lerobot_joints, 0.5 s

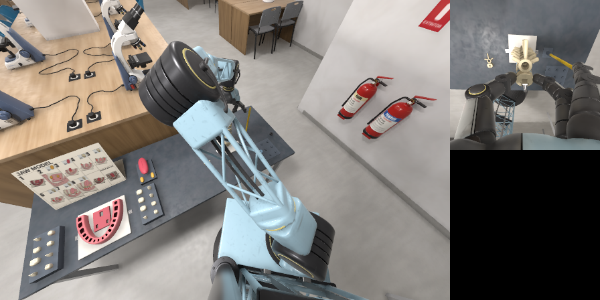R joints -67 48 -60 98 46 59 44, 684 303 354, 6 -1 -100, 62 -79 5, 30, tips 0 -29 175, 30 100 175, 0 25 177, -30 101 174. Torso joints 580. Camera 9 215 998, 54 9 -84, 16 -99 0
{"j1.pos": -66.7, "j2.pos": 47.6, "j3.pos": -59.7, "j4.pos": 98.4, "j5.pos": 45.9, "j6.pos": 58.8, "j7.pos": 43.7, "grip.pos": 20, "thumb_x.pos": 0.0, "thumb_y.pos": -28.6, "thumb_z.pos": 175.3, "index_x.pos": 30.3, "index_y.pos": 99.5, "index_z.pos": 174.8, "middle_x.pos": 0.0, "middle_y.pos": 24.9, "middle_z.pos": 177.0, "ring_x.pos": -30.3, "ring_y.pos": 100.9, "ring_z.pos": 174.2, "t1.pos": 579.8}

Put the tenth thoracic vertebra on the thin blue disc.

{"j1.pos": -66.6, "j2.pos": 47.7, "j3.pos": -59.6, "j4.pos": 98.6, "j5.pos": 46.0, "j6.pos": 58.5, "j7.pos": 43.5, "grip.pos": 21, "thumb_x.pos": 0.0, "thumb_y.pos": -29.6, "thumb_z.pos": 175.3, "index_x.pos": 30.3, "index_y.pos": 99.3, "index_z.pos": 174.9, "middle_x.pos": 0.0, "middle_y.pos": 26.1, "middle_z.pos": 177.1, "ring_x.pos": -30.3, "ring_y.pos": 100.8, "ring_z.pos": 174.2, "t1.pos": 579.9}
